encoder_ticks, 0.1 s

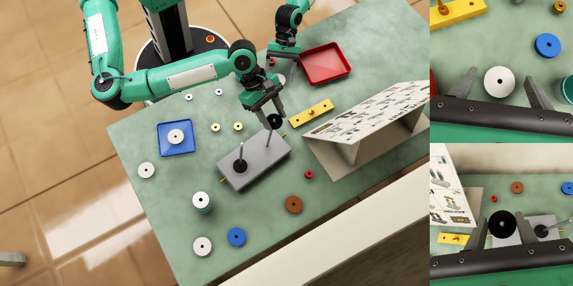R joints 87 20 -73 88 -128 81 -125, 750 -21 253, 66 12 -74, 18 -98 0, 47. L joints 70 60 -90 126 -134 46 -140, 543 167 35, 51 -43 -74, -64 -77 1, 80. Torso joints 505. Base. Camera 1042 -342 1155, -33 15 -93, 51 86 -5
3039,2276,1213,3051,588,2969,623,47,2845,2729,1021,3481,523,2573,453,80,505,0,0,2048

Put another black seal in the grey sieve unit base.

3037,2276,1212,3051,586,2967,624,37,2845,2729,1020,3481,523,2573,452,80,505,0,0,2048
